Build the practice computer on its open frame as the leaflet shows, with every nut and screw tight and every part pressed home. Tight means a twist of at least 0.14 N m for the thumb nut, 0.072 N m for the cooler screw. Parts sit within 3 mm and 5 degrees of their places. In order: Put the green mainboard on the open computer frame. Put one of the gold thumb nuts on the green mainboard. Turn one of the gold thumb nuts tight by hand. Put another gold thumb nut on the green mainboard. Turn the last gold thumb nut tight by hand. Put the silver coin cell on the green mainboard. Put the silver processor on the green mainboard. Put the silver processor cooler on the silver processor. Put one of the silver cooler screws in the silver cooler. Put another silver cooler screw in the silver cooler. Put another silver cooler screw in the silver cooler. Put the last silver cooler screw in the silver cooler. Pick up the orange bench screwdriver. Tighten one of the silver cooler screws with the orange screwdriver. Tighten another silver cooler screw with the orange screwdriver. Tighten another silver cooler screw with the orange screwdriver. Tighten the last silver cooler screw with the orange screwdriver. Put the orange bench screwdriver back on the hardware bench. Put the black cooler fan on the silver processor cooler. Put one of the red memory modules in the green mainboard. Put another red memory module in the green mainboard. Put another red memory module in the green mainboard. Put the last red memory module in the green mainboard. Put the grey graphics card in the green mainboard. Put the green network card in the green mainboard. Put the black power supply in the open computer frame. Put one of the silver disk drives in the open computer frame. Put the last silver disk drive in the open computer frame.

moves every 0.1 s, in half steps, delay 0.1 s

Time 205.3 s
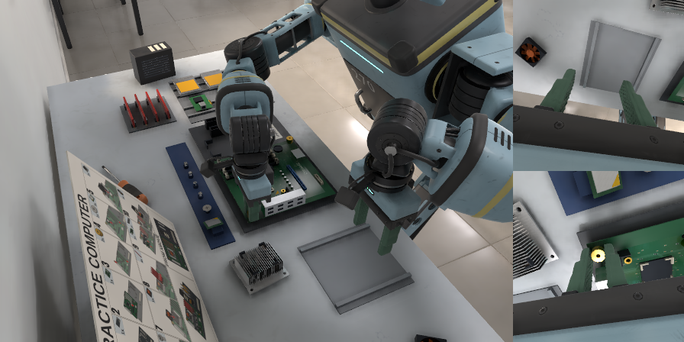C542 R489678408499600499471500596017e487626486 L540645366500600500460500592061e611611342

R500500500500526500500
R500500500500526500500
R500500500500526500500
R498500501500528500500
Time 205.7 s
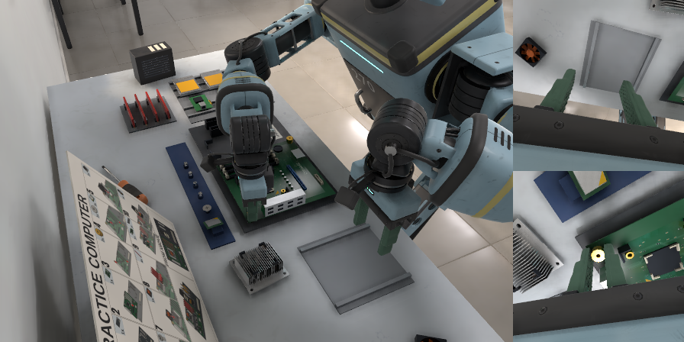C542 R489678408499600500490500599017e487627486 L540645366500600500460500592061e611611342

R498500501500528500500
R500500500500526500500
R500500500500526500500
R500500500499528498500
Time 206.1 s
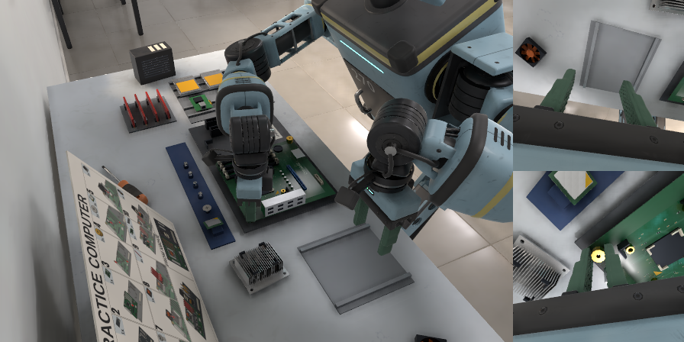C542 R489678408499600500510500599018e488627486 L540645366500600500460500592061e611611342

R500500500499528498500
R500500500500526500500
R501500502500526500500
R500500500500526500500
